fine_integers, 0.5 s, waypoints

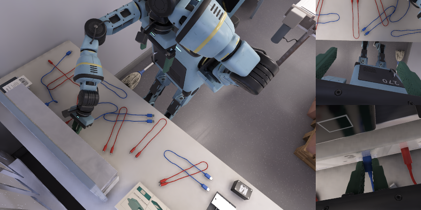R 652 4 62, 53 10 -84, 20 -98 1, 15. L 341 133 519, 0 0 -100, 0 -100 0, 110. Base. Camera 685 452 1008, -42 -30 -86, -76 63 15
65173,407,6152,-29547,-2967,-8659,1481,34082,13300,51928,31412,6,-1,11000,0,0,0

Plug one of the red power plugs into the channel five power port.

64791,329,6566,-29500,-2973,-8729,2681,34067,13311,51966,31411,6,1,11000,20,4,0
